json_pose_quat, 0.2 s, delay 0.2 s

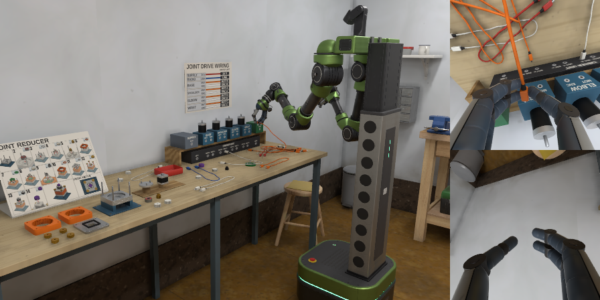R 492 -496 1092, 69 -41 -59, 34 91 -23, 23, tips 0 -20 145, 12 20 146, -12 20 146. L 660 33 1011, 29 7 -95, 26 95 14, 6, tips 0 12 145, 12 -11 146, -12 -11 147. Base. Camera -911 2062 1443, 66 -72 -24, -74 -67 0
{"right": {"position": [0.492, -0.496, 1.092], "rotation": [0.413, 0.106, 0.886, -0.181], "gripper": 0.023, "thumb": [0.000, -0.020, 0.145], "index": [0.012, 0.020, 0.146], "middle": [-0.012, 0.020, 0.146]}, "left": {"position": [0.660, 0.033, 1.011], "rotation": [0.140, 0.142, 0.978, 0.054], "gripper": 0.006, "thumb": [0.000, 0.012, 0.145], "index": [0.012, -0.011, 0.146], "middle": [-0.012, -0.011, 0.147]}, "base": [0.000, 0.000, 0.000]}

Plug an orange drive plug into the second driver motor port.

{"right": {"thumb": [0.000, -0.021, 0.145]}, "left": {"position": [0.640, 0.030, 1.118], "rotation": [0.216, 0.174, 0.956, 0.094], "gripper": 0.000, "thumb": [0.000, -0.002, 0.139], "index": [0.012, -0.002, 0.142], "middle": [-0.012, 0.001, 0.142]}}
